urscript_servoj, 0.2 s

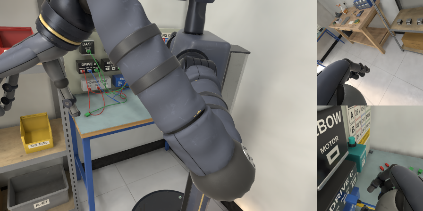R joints 18 18 51 109 -45 -101 87, 277 -689 232, 26 -49 -83, -88 -47 0, 16, tips 13 26 124, 15 71 125, 6 43 67, -10 42 60, -22 40 54. L joints 5 82 43 112 88 -102 17, 389 471 482, 0 0 -100, -100 0 0, 96, tips 15 12 123, 21 -106 124, 4 -106 125, -13 -107 122, -28 -104 102. Torso joints 795. Base. Camera 209 787 666, -7 -89 -46, -100 3 9
servoj([0.3153, 0.3095, 0.8841, 1.9100, -0.7923, -1.7663, 1.5159]) # right
rq_move(213) # right
set_thumb([0.013, 0.026, 0.124]) # right
set_index([0.015, 0.071, 0.125]) # right
set_middle([0.006, 0.043, 0.067]) # right
set_ring([-0.010, 0.042, 0.060]) # right
set_little([-0.022, 0.040, 0.054]) # right
servoj([0.0816, 1.4390, 0.7543, 1.9498, 1.5355, -1.7818, 0.2932]) # left
rq_move(0) # left
set_thumb([0.015, 0.012, 0.123]) # left
set_index([0.021, -0.106, 0.124]) # left
set_middle([0.004, -0.106, 0.125]) # left
set_ring([-0.013, -0.107, 0.122]) # left
set_little([-0.028, -0.104, 0.102]) # left
set_torso([0.795])
set_base([0.000, 0.000, 0.0000])

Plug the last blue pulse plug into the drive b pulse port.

servoj([0.3297, 0.2825, 0.9032, 1.9580, -0.8046, -1.7560, 1.4509]) # right
rq_move(211) # right
set_thumb([0.014, 0.025, 0.124]) # right
set_index([0.015, 0.069, 0.126]) # right
set_middle([0.006, 0.043, 0.072]) # right
set_ring([-0.010, 0.041, 0.063]) # right
set_little([-0.022, 0.040, 0.057]) # right
servoj([0.0817, 1.4442, 0.7525, 1.9502, 1.5392, -1.7790, 0.2970]) # left
set_torso([0.794])
set_base([0.000, 0.000, -0.0005])
